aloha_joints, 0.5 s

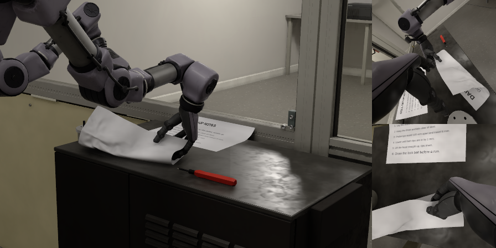R joints 39 -9 55 18 -92 39, 573 -73 43, -51 63 -59, 68 -13 -72, 12, tips 20 39 125, 21 52 123, 5 80 125, -14 78 122, -35 79 110. L joints 33 -11 90 27 -107 -63, 560 95 148, 5 0 -100, -19 98 -1, 96, tips 15 12 123, 26 -106 124, 5 -106 125, -16 -106 122, -39 -101 104. Torso joints 574. Base. Camera -658 -1145 515, 76 60 -25, 63 -78 1
[0.568, -0.191, 1.562, 0.476, -1.865, -1.104, 1.00, 0.015, 0.012, 0.123, 0.026, -0.106, 0.124, 0.005, -0.106, 0.125, -0.016, -0.106, 0.122, -0.039, -0.101, 0.104, 0.679, -0.158, 0.967, 0.315, -1.605, 0.675, 0.12, 0.020, 0.039, 0.125, 0.021, 0.052, 0.123, 0.005, 0.080, 0.125, -0.014, 0.078, 0.122, -0.035, 0.079, 0.110, 0.574, 0.000, 0.000, 0.000]

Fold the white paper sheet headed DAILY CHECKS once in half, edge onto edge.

[0.501, -0.203, 1.672, 0.472, -1.932, -1.097, 1.00, 0.015, 0.013, 0.123, 0.026, -0.106, 0.124, 0.005, -0.106, 0.125, -0.016, -0.106, 0.122, -0.040, -0.102, 0.104, 0.676, -0.157, 0.968, 0.321, -1.603, 0.673, 0.00, 0.022, 0.046, 0.122, 0.020, 0.046, 0.119, 0.005, 0.080, 0.125, -0.014, 0.080, 0.122, -0.035, 0.080, 0.110, 0.574, 0.000, 0.000, 0.000]
